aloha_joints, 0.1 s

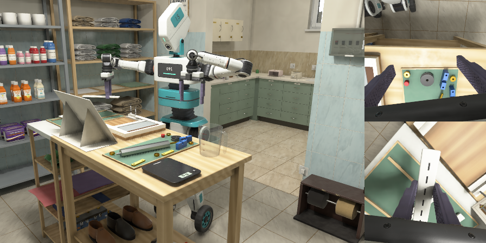R joints 107 79 -93 119 -80 101 -77, 361 -363 171, 0 0 -100, 88 47 0, 32. L joints 117 72 -92 129 112 -103 60, 316 288 215, 0 0 -100, 0 100 0, 128. Torso joints 405. Base. Camera 1796 1251 572, -79 -55 -26, -57 82 1
[2.041, 1.256, -1.608, 2.258, 1.950, -1.792, 1.042, 1.00, 1.872, 1.378, -1.623, 2.081, -1.402, 1.755, -1.339, 0.25, 0.405, 0.000, 0.000, 0.000]

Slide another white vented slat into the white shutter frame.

[2.042, 1.256, -1.607, 2.256, 1.951, -1.792, 1.041, 1.00, 1.918, 1.292, -1.612, 2.109, -1.339, 1.773, -1.383, 0.17, 0.405, 0.000, 0.000, 0.000]
